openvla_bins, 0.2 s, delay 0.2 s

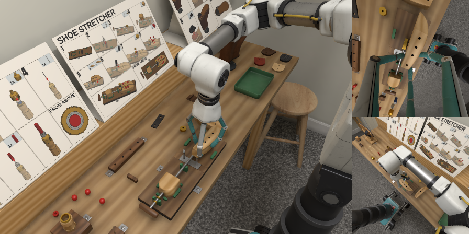R 85 93 961, -2 70 71, 71 51 -49, 47, tips 0 -24 200, 27 18 201, -28 16 199. Base. Camera 835, 0 -72 -69

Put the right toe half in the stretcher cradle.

128 128 128 128 128 128 46 128 122 130 130 132 129 128 132 129 128 128 128
